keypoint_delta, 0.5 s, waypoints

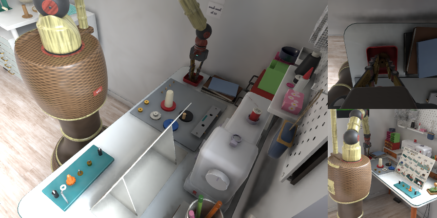R 248 751 1051, 0 100 0, 84 0 -54, 21. Base. Camera 1542, 6 71 70, 100 -8 0

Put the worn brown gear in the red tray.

R499506499506499498496499504
